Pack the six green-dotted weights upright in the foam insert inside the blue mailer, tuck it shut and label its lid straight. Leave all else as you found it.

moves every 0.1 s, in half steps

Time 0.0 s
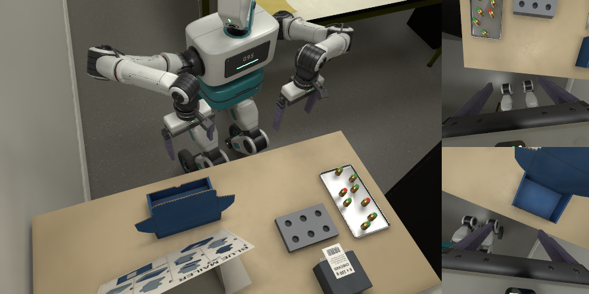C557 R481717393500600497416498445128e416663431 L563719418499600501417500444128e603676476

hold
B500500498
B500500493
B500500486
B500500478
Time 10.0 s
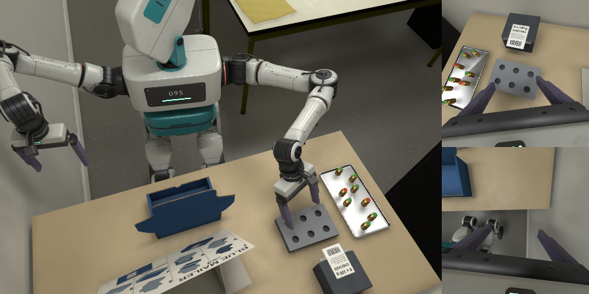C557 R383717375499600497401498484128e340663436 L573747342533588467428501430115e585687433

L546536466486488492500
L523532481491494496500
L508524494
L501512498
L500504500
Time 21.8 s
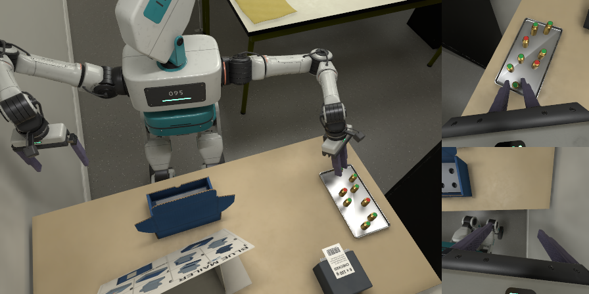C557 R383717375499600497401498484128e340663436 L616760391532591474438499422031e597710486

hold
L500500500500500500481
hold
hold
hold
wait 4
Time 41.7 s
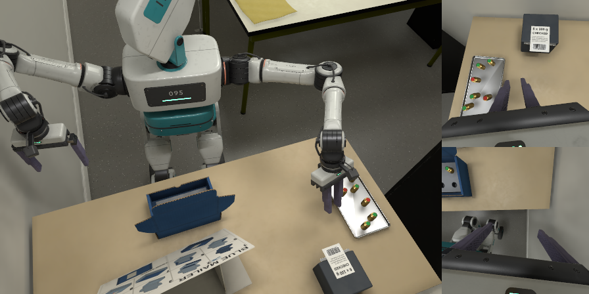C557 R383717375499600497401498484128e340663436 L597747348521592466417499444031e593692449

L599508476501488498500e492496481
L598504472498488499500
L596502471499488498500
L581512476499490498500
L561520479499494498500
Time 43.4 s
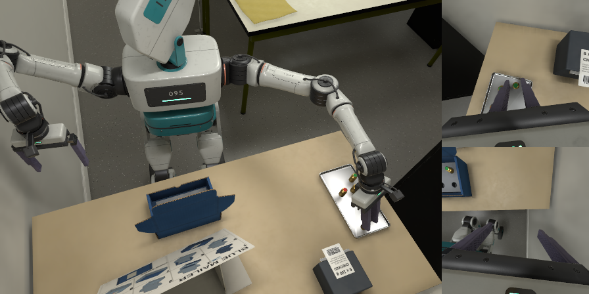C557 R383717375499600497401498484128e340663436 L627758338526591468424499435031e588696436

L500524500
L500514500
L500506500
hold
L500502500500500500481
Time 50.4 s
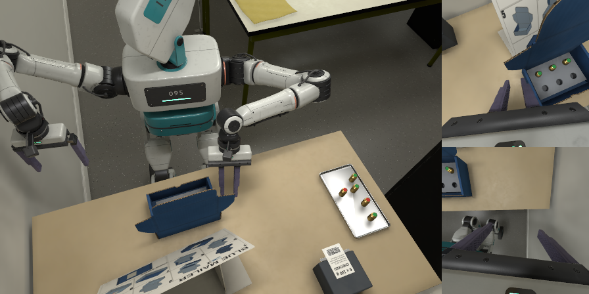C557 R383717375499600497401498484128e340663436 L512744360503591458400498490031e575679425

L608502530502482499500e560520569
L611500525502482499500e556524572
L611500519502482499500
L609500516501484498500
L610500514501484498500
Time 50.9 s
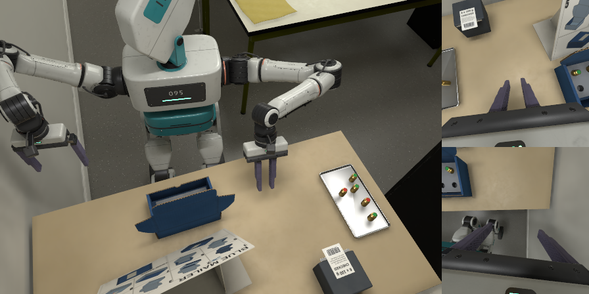C557 R383717375499600497401498484128e340663436 L543744366509591460403499474031e591687445

L608498514500486500500
L608500514500486500500
L610502512501486498500
L609502510501488498500
L609504512501490498500
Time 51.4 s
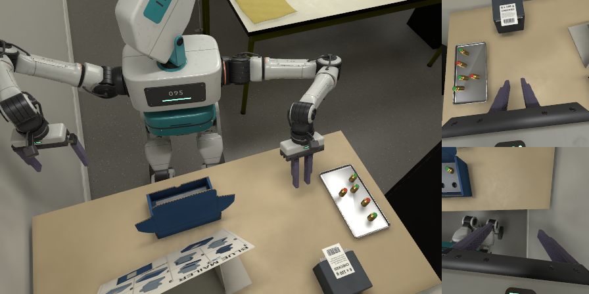C557 R383717375499600497401498484128e340663436 L574744369514591462407498463031e597697463

L609506512501490498500
L609506512501490498500
L609506510501490498500
L610506508500490500500
L610506508498492499500
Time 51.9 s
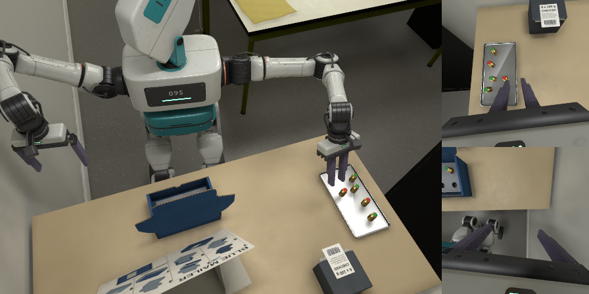C557 R383717375499600497401498484128e340663436 L605746372517592463411498455031e598702472

L608510507499494498500
L592518505501494498500
L574526503
L543528501
L516524500499498498500
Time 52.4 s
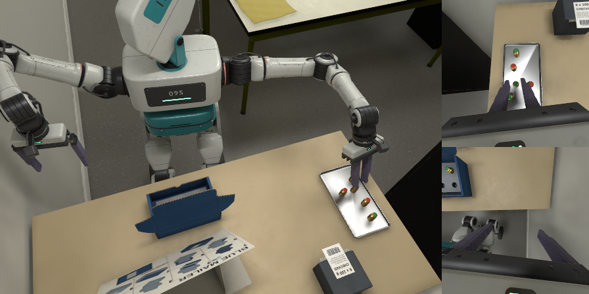C557 R383717375499600497401498484128e340663436 L624752373518592464412499452031e598704474

L502514501
hold
L499500498
L501500498
hold
hold
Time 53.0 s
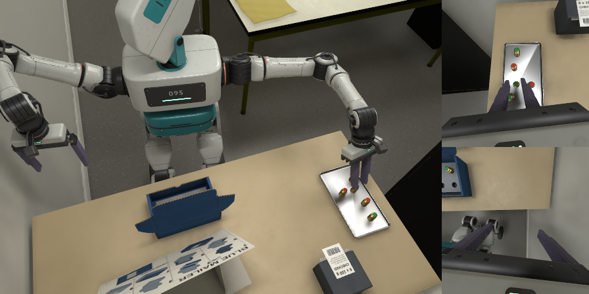C557 R383717375499600497401498484128e340663436 L625753373519591464412499452031e598704474

L501518496
L502532492
L502534492
L501524496
L500514500
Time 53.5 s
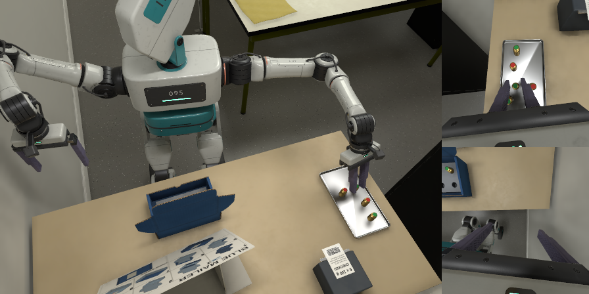C557 R383717375499600497401498484128e340663436 L625760372519591464412499452031e598705474

hold
hold
L500500500500500500481
hold
hold
hold
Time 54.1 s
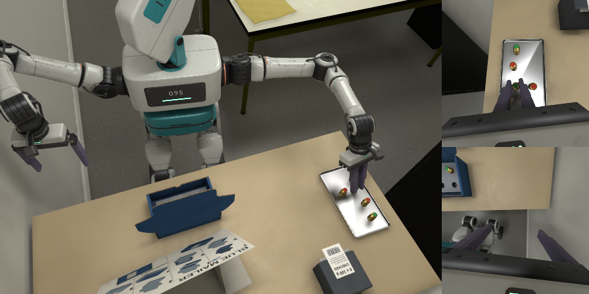C557 R383717375499600497401498484128e340663436 L625761372519591464412499452020e598705474

hold
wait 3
L500476500
L496450501
L478430498500502500500
L458428495500504500500
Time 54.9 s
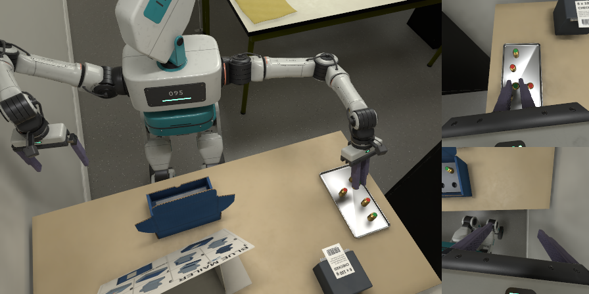C557 R383717375499600497401498484128e340663436 L623751372519591463412499452020e598704473

L428450492500508500500
L404480487500510500500
L396494487500510500500
L395498489501512502500
L395496489501512502500
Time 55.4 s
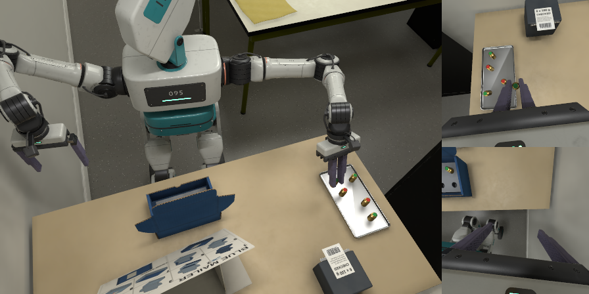C557 R383717375499600497401498484128e340663436 L598744369516591462408499460020e598702469

L394496487500512500500e496480474
L394498487500512500500e496480468
L395496489499512502500e494482461
L395498489501510502500e491480454
L395494489499510502500
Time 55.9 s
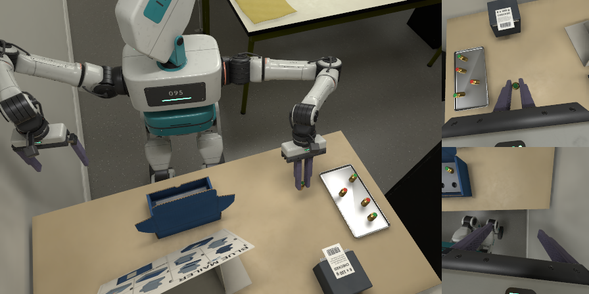C557 R383717375499600497401498484128e340663436 L568743365512591461405499470020e596697459

L393494489499512502500
L393496489499512502500
L394496487500512500500
L396496487500512500500e468468434
L395496489499512502500e461468434
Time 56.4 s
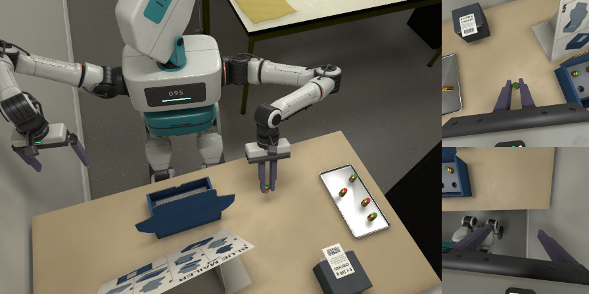C557 R383717375499600497401498484128e340663436 L538742362508591460402500481020e590689441

L395496489499512502500e457470435
L395498489500510500500
L395496489500510500500
L393496489499512502500
L393496489499512502500
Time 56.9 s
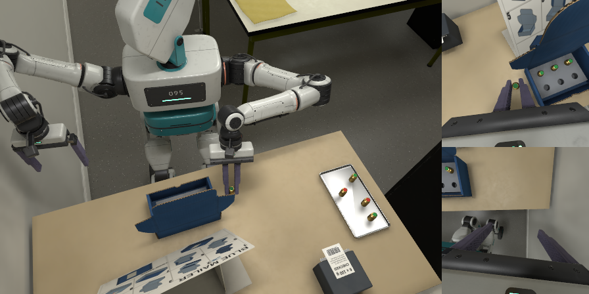C557 R383717375498600497401498484128e340663436 L508741359503591459400500491020e574682422

L393496489499512502500
L394496487499512502500
L396496487499512502500e421482455
L395496489500512500500
L397494490498510499500
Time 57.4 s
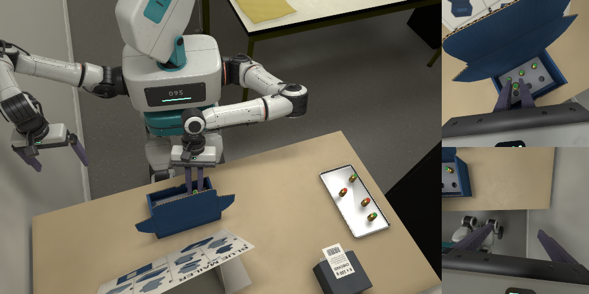C557 R383717375498600497401498484128e340663436 L478741356499592460400499502020e552678408

L399496490498510501500
L409500491499510502500
L427504493499508502500
L460510496
L486516498
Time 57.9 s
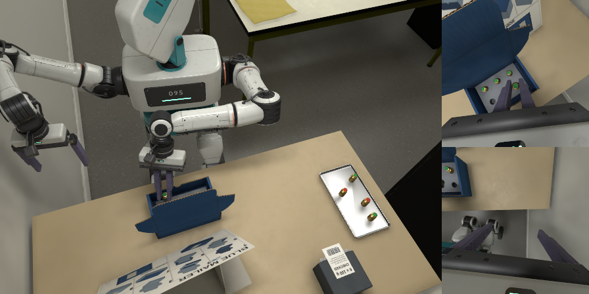C557 R383717375499600497401498484128e340663436 L456741354496591460400499509020e534678402

L498512499500502500500
L502506501500502500500
hold
hold
L500500500
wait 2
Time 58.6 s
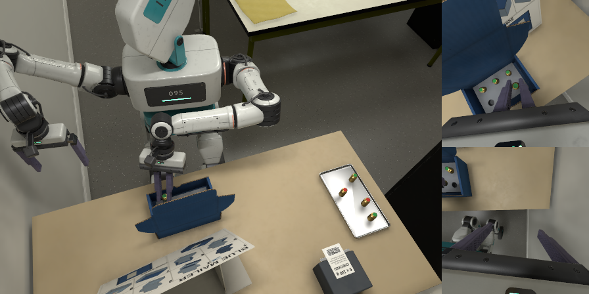C557 R383717375499600497401498484128e340663436 L456744354495591460400499509020e534679401

L500518500
L500536500
L498546499
L498546499
L500538500
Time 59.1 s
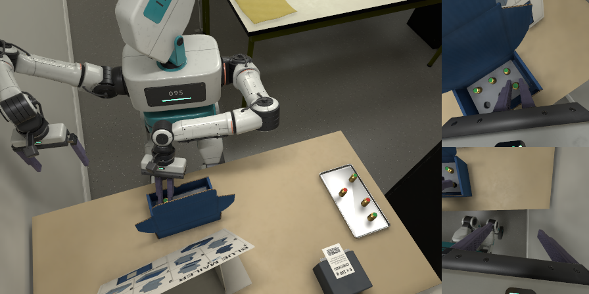C557 R383717375499600497401498484128e340663436 L456753354495591460400499509020e534683400

L500530500
L500522500
L499516502
L499508502
L499504502500500500514
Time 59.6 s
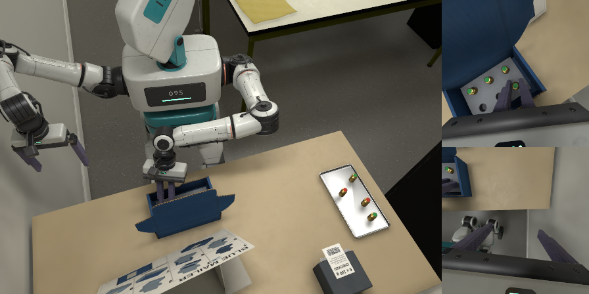C557 R383717375499600497401498484128e340663436 L456758354495591459400499509020e534686399

L500502500500500500511
hold
hold
hold
hold
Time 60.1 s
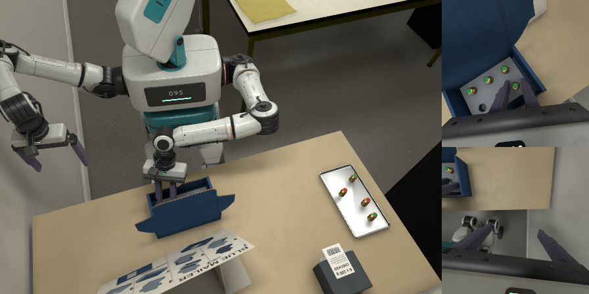C557 R383717375499600497401498484128e340663436 L456759354495591459400499509031e534686399

hold
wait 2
L500474500
L504448501
L521432506500496500500
L544430507500492500500
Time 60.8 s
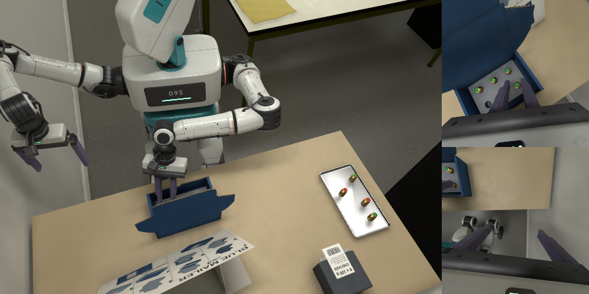C557 R383717375499600497401498484128e340663436 L458749354496591459400499508031e536681401

L573458513500488500500
L597490517500484500500e575488530
L607502518501482498500
L607504518502480499500
L607504518502480501500
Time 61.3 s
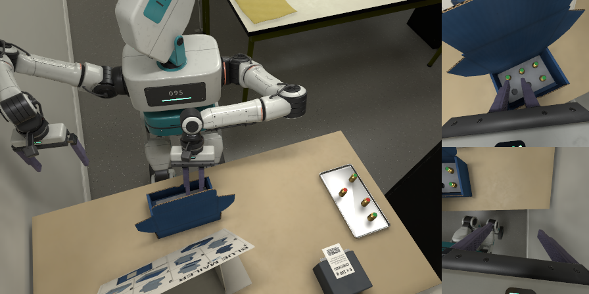C557 R383717375499600497401498484128e340663436 L484744358502591459400499493031e556679409

L609504518500482500500
L607504518501482498500
L607504518502480499500
L607502518502480499500e564512562
L608502520501482498500e559514567
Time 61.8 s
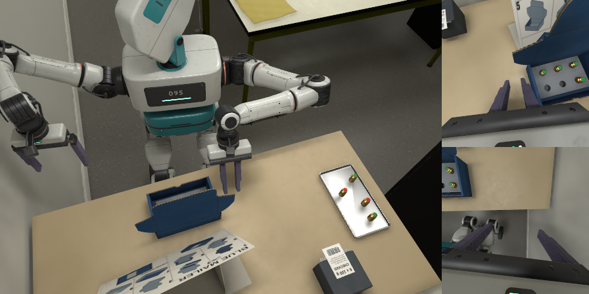C557 R383717375499600497401498484128e340663436 L515745363509591460403498475031e577683425

L607502519501482498500e557522568
L607504518501482498500e552524571
L609504518501480498500e545524572
L607504519501480498500e540528570
L607504519501482498500e533530571
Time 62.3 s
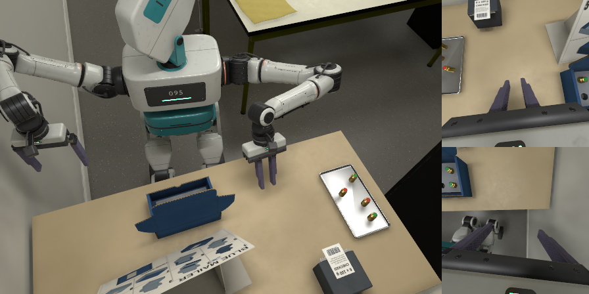C557 R383717375499600497401498484128e340663436 L545745369516591462409499459031e592690446

L608504520501482498500e526528569
L608502520500480500500
L607502519500480500500
L607504518501482498500
L605504517501482498500
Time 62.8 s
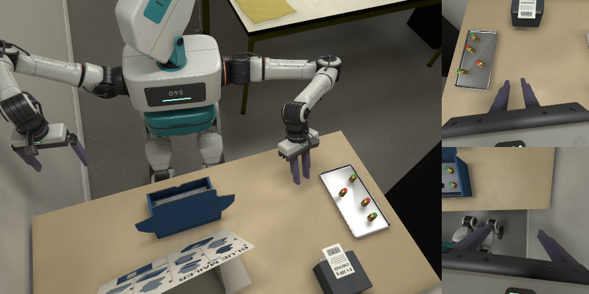C557 R383717375499600497401498484128e340663436 L576747374522591466417499444031e597698464

L605502519501480498500
L602500520501480498500
L605500519500482500500
L605502519500482500500
L605502519501482498500
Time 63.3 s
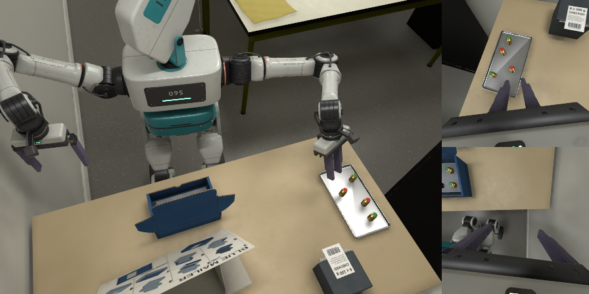C557 R383717375499600497401498484128e340663436 L606747380527592470429498430031e598704474

L603504518499482498500
L589514515499484498500
L571522512501486498500
L540524506
L514522502
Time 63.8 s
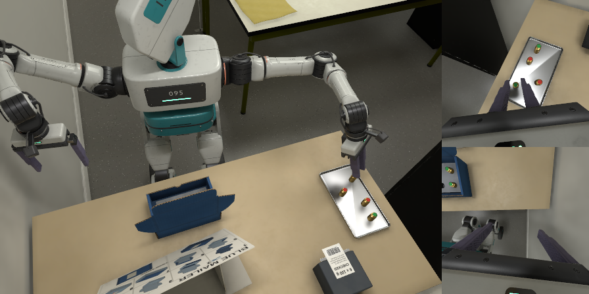C557 R383717375499600497401498484128e340663436 L627751384531592474438499421031e598705477

L504514501
hold
hold
L495518505
L492534508
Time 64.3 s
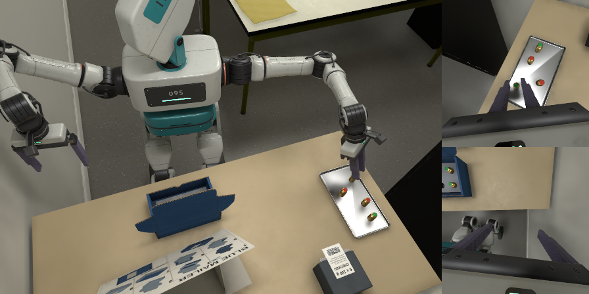C557 R383717375499600497401498484128e340663436 L627755384532591474438499421031e598706478

L496534507
L497524503
L500514500
L500506500
L500502500
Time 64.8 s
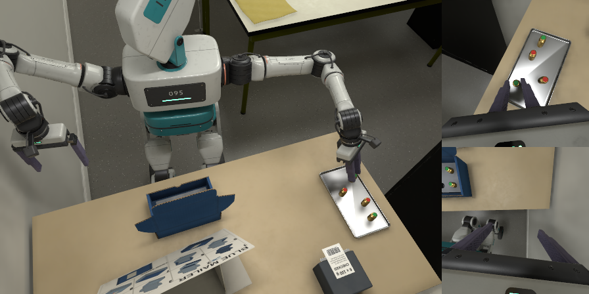C557 R383717375499600497401498484128e340663436 L627761385532591474438499421031e598707480

L500500500500498500481
hold
hold
hold
hold
hold
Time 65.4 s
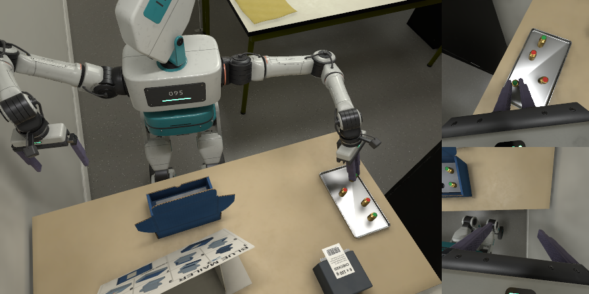C557 R383717375499600497401498484128e340663436 L627761385532591475439499421020e598707480

L500476500
L496450499500502500500
L479430494500504500500
L457426491500508500500
L429450488500514500500
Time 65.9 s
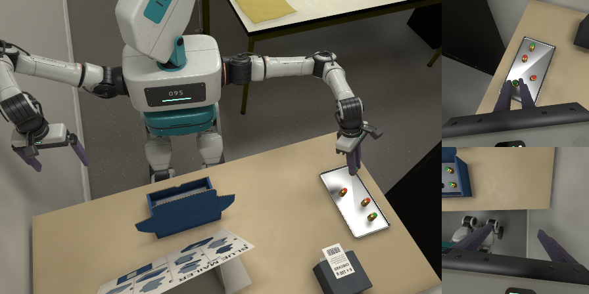C557 R383717375499600497401498484128e340663436 L620745384531591473435499424020e598705477

L407480484500518500500
L397494482500518500500
Re501500498 L393498481499520502500e499484479
L393496481499520502500
L393494481499520502500
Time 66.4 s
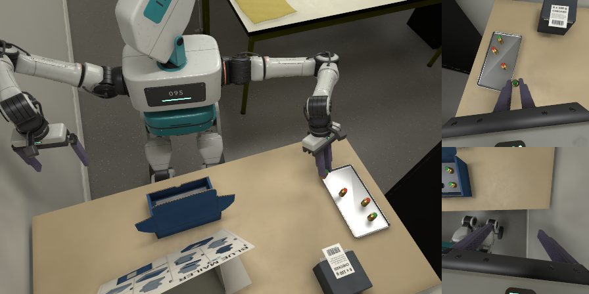C557 R383717375499600497401498484128e340663436 L591744379526591467422499437020e598702472

L393498482502520501500
L395496481500520500500
L395496481499520502500
L395496481499520502500e487466447
L395496481499520502500
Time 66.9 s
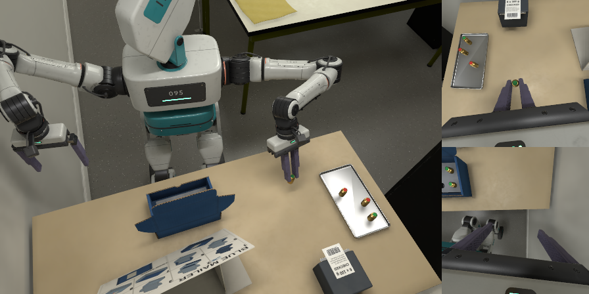C557 R383717375499600497401498484128e340663436 L561743373519591464412500453020e596695458

L393494481499520502500
L393496482502520501500
L395498483500520500500
L397496483499522502500
L397496482499522502500e458470437
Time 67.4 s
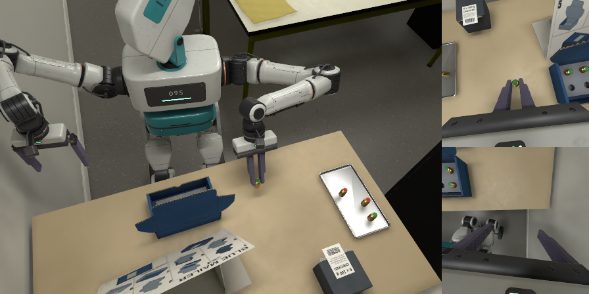C557 R383717375498600497401498484128e340663436 L530742368511591461404500471020e588686439

L396496479499520502500e451468435
L395496481499520502500e445474434
L397496483499520502500e442478437
L397496483499520502500
L395496483500520500500
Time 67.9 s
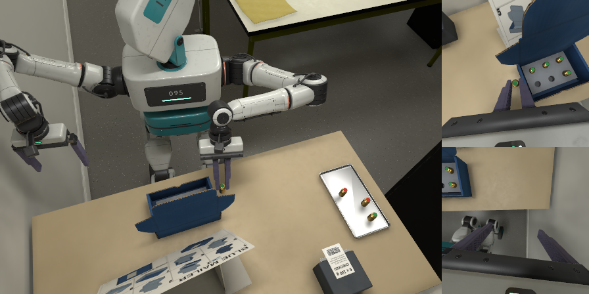C557 R383717375499600497401498484128e340663436 L501741363504592460401499489020e572679421

L395496483498520499500
L395496483498520501500
L399496484499520502500
L410500487499518502500e436492469
L428506492499514502500
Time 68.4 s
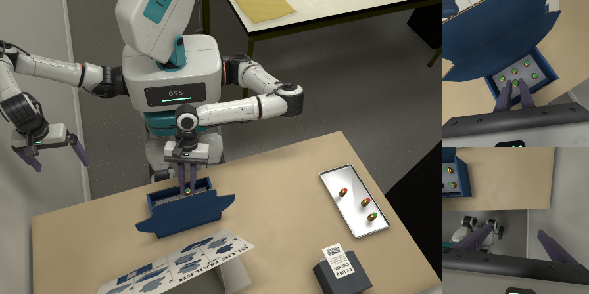C557 R383717375499600497401498484128e340663436 L473741359497592460400499507020e551676408

L460512496498508501500
L486516496
hold
L500504500
hold
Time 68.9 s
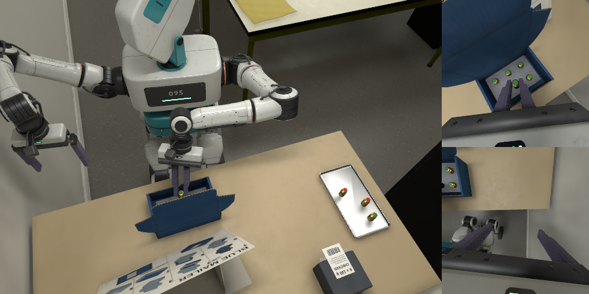C557 R383717375499600497401498484128e340663436 L469743359495591459400499509020e547677406

hold
L502500501
hold
L500500500
hold
L500502500
L501518504
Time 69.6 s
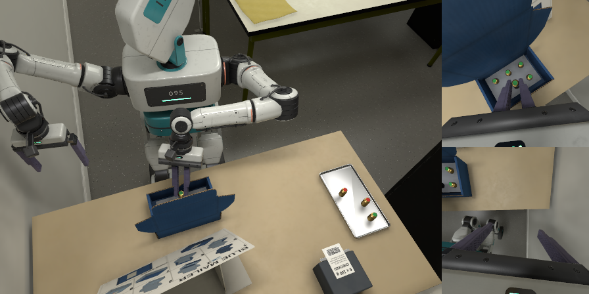C557 R383717375499600497401498484128e340663436 L469744359495591459400499509020e548678406

L502534507
L500542506
L501546504
L499540502
L500530500
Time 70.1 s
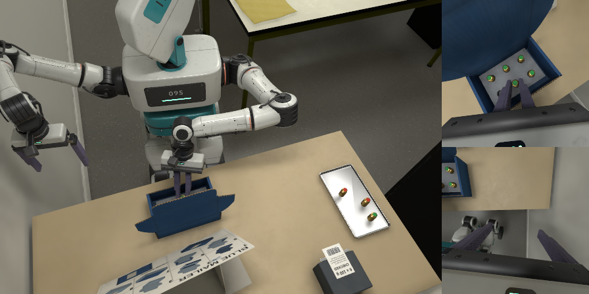C557 R383717375499600497401498484128e340663436 L470756360495591459400499509020e548683404

L500522500
L500516500
L500510500
L500504500500500500515
L500502500500500500511
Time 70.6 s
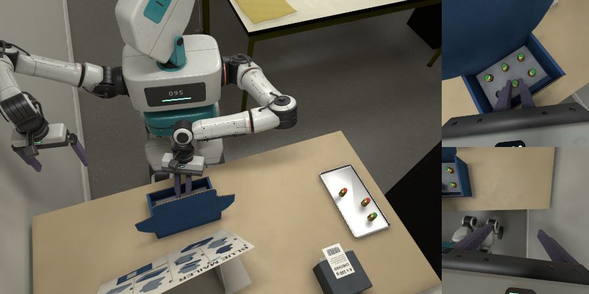C557 R383717375499600497401498484128e340663436 L470759360495591459400499509020e548685403

hold
hold
hold
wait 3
L500474500
L504446501
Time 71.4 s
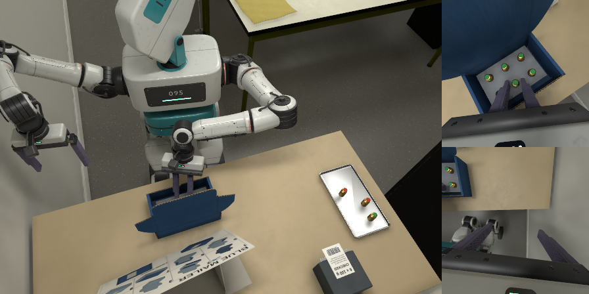C557 R383717375499600497401498484128e340663436 L470757360495591459400499509031e548684404

L525432500500496500500
L550434499500492500500
L577460497500486500500
L598488497501482498500
L609500495502480499500e571504545
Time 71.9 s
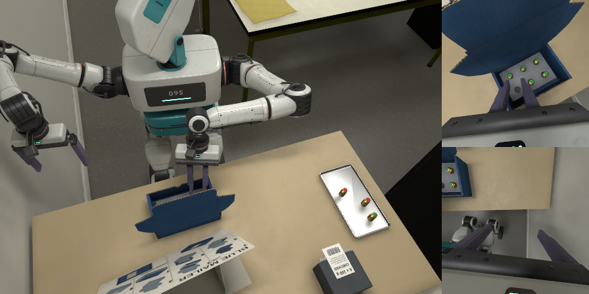C557 R383717375499600497401498484128e340663436 L486744359499591459400499499031e560679412

L613502496500480500500
L613502496500480500500
L611502496501482498500
L609504493501482498500
L609504493501480498500
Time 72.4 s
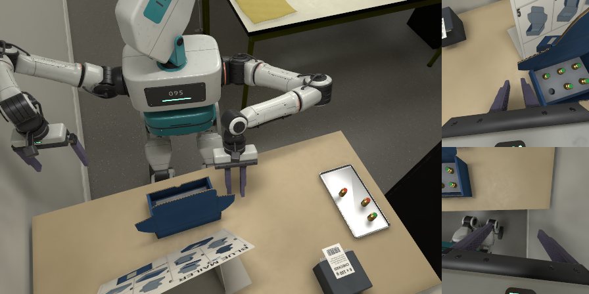C557 R383717375499600497401498484128e340663436 L518745358506591459402499482031e579684427

L612504492501480498500e544516555
L612502492500482500500e539516556
L610502489500482500500e534516552
L610502489501482498500e528520544
L610502489501484498500e522518541
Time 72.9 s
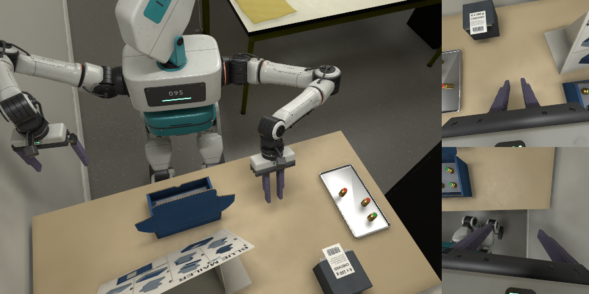C557 R383717375499600497401498484128e340663436 L550745355513591462407499465031e590690441

L610502489500484500500
L610502489500482500500
L608504489501482498500
L609504487499484498500
L609502487499484498500
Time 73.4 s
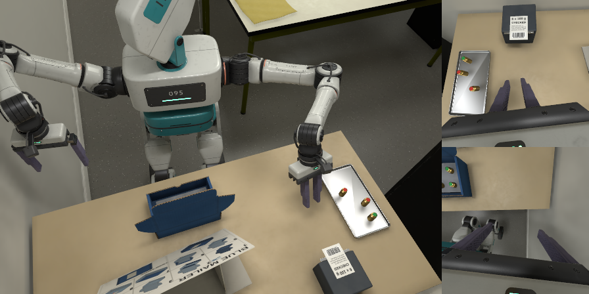C557 R383717375499600497401498484128e340663436 L581746352519591464413499450031e594694450

L609500487500484500500
L609500485500486500500
L609502485499486498500e499498498
L609504487499484498500
L607502485499484498500
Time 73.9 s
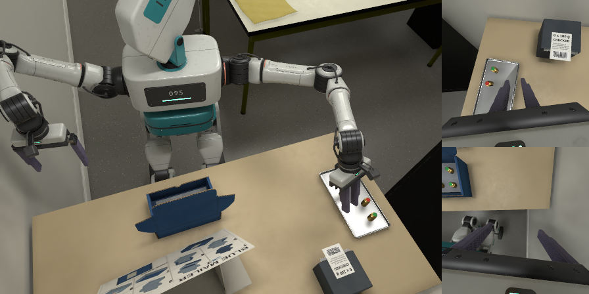C557 R383717375499600497401498484128e340663436 L612747349524592468421499438031e594695449

L605506486499486498500
L592512487499488498500
L573520490499490498500
L541524494
L516522496
